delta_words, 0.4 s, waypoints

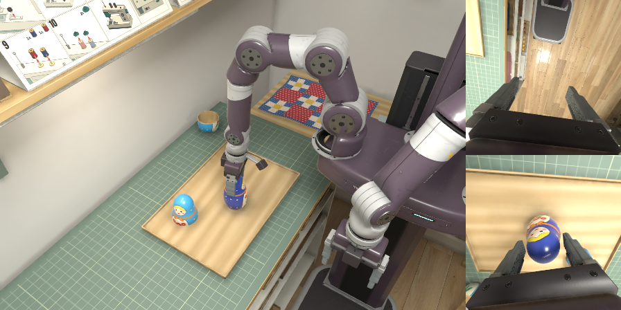R 11 961 864, -2 100 1, -32 0 -95, 76. L 256 772 445, 0 100 0, 84 0 -55, 94. Base. Camera 1071, 0 69 72, 100 0 0

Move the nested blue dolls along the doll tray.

R right 5 near 1 tipaway 5 tipleft 15 L right 0 B500500500
